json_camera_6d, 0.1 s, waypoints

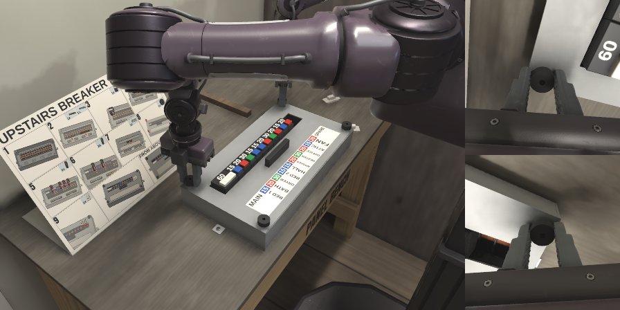R 148 -164 1214, 2 76 65, 13 -65 75, 26. L -99 55 963, 1 76 65, 91 27 -32, 26. Base. Camera 1572, -1 -76 -65
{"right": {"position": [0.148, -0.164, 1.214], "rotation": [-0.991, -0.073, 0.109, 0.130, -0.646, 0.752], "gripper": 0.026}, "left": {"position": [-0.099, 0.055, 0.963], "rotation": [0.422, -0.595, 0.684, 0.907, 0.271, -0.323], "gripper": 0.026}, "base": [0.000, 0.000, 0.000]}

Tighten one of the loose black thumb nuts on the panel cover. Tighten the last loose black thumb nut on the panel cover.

{"right": {"position": [0.149, -0.164, 1.214], "rotation": [-0.807, -0.377, 0.456, 0.591, -0.535, 0.604], "gripper": 0.000}, "left": {"position": [-0.099, 0.057, 0.962], "rotation": [0.805, -0.388, 0.448, 0.593, 0.519, -0.616], "gripper": 0.000}, "base": [0.001, -0.001, 0.000]}
